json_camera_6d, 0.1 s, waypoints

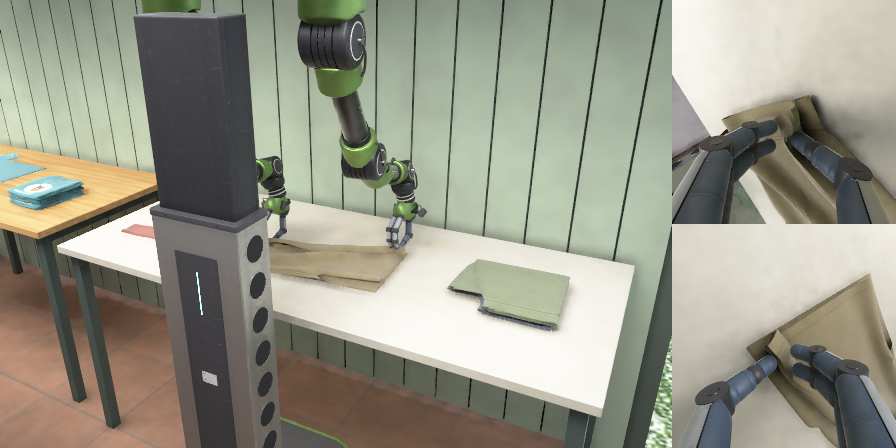R 200 67 1926, -22 97 -6, -66 -20 -72, 15, tips 0 -17 145, 12 15 146, -12 16 146. L -225 49 1989, -25 96 -11, 75 27 60, 15, tips 0 16 145, 12 -15 146, -12 -16 146. Base. Camera 856, -2 -92 -39
{"right": {"position": [0.200, 0.067, 1.926], "rotation": [0.716, 0.118, -0.688, -0.662, -0.198, -0.723], "gripper": 0.015, "thumb": [0.000, -0.017, 0.145], "index": [0.012, 0.015, 0.146], "middle": [-0.012, 0.016, 0.146]}, "left": {"position": [-0.225, 0.049, 1.989], "rotation": [-0.608, -0.066, 0.791, 0.754, 0.266, 0.601], "gripper": 0.015, "thumb": [0.000, 0.016, 0.145], "index": [0.012, -0.015, 0.146], "middle": [-0.012, -0.016, 0.146]}, "base": [0.000, 0.000, 0.000]}

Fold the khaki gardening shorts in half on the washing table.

{"right": {"position": [0.200, 0.064, 1.927], "rotation": [0.716, 0.119, -0.688, -0.663, -0.193, -0.723], "gripper": 0.027, "thumb": [0.000, -0.022, 0.145], "index": [0.012, 0.020, 0.146], "middle": [-0.012, 0.021, 0.146]}, "left": {"position": [-0.223, 0.046, 1.990], "rotation": [-0.605, -0.080, 0.792, 0.758, 0.243, 0.604], "gripper": 0.030, "thumb": [0.000, 0.024, 0.146], "index": [0.012, -0.020, 0.146], "middle": [-0.012, -0.021, 0.146]}, "base": [0.000, 0.000, 0.000]}
